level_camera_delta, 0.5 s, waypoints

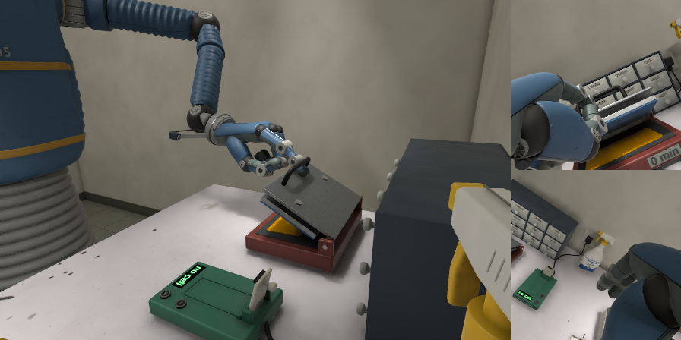R -357 -73 361, 0 100 0, 87 0 -50, 154, tips 26 -17 196, 37 167 199, 7 168 200, -22 168 194. L 36 250 679, 39 80 -46, -70 58 42, 0, tips 56 -124 151, 50 -172 195, 10 -65 103, -18 -60 95. Camera 328, -1 29 96, 100 3 0

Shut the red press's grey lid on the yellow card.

R500500500500500500500t500500500 L476561513490497481500t500500500i501484493m500500500r500500500
